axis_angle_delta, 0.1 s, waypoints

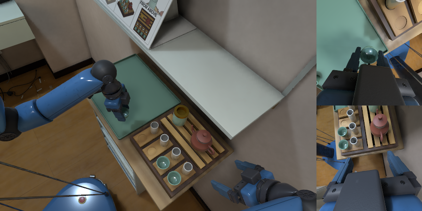R 619 -188 164, -10 64 -76, 99 16 0, 94. L 430 197 91, 14 -10 -98, -60 -80 0, 45. Base. Camera 326 -234 778, 29 48 -83, 89 -45 5

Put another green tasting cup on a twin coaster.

right position: 0.0 0.0 0.0; rotation: 0.01 -0.03 1.00 0.2
left position: 0.8 -6.4 0.1; rotation: -0.86 0.33 -0.40 0.4; gripper: 4.3
base: 0.0 0.0 0.0
